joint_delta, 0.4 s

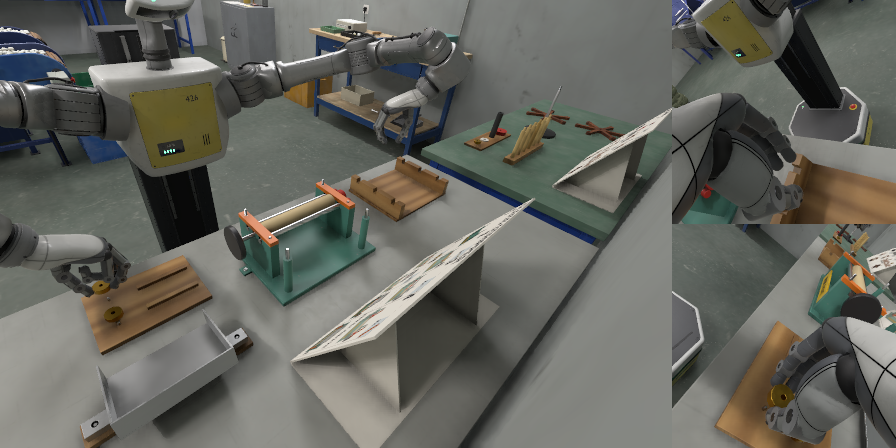R joints 104 91 -123 104 -31 56 89, 499 -329 56, 0 0 -100, 0 100 0, 21, tips 16 32 134, 25 69 136, 7 71 135, -11 45 61. L joints 88 81 -69 81 140 -115 -101, 539 441 180, 0 0 -100, 71 70 0, 24, tips 15 -30 134, 25 -71 136, 6 -71 135, -12 -72 131. Torso joints 579. Base. Camera 1074 -295 554, -55 56 -62, 67 74 7

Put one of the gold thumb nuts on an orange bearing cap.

R516507507498496520516485t501520494i498490497m500490496r500502499 L500501500501500500500501t500500500i500499500m500499500r500500500 B500500500
